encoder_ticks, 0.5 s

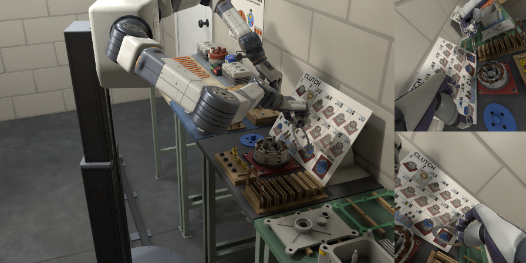R joints 67 43 -93 108 10 -49 77, 597 -91 1078, 34 11 -93, 88 31 36, 0, tips 15 41 124, 23 53 125, 6 53 125, -10 41 57, -21 41 52. L joints 97 51 -125 109 59 -27 37, 531 172 1062, 0 0 -100, -76 64 0, 50, tips 15 -2 125, 15 -92 126, 7 -43 74, -10 -41 66, -22 -39 59. Torso joints 899. Base. Camera 291 -1412 1746, -2 89 -46, 100 1 -2
2811,2538,992,3282,2166,1489,2921,0,15,41,124,23,53,125,6,53,125,-10,41,57,-21,41,52,3154,2624,622,3288,2723,1742,2472,50,15,-2,125,15,-92,126,7,-43,74,-10,-41,66,-22,-39,59,899,0,0,2048

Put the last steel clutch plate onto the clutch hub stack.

2496,2466,999,3318,1375,1321,3246,0,16,52,120,22,46,122,5,47,122,-10,42,56,-21,42,51,3155,2623,622,3288,2724,1741,2473,51,15,-2,125,15,-92,126,7,-44,73,-10,-41,66,-21,-39,59,899,0,0,2048
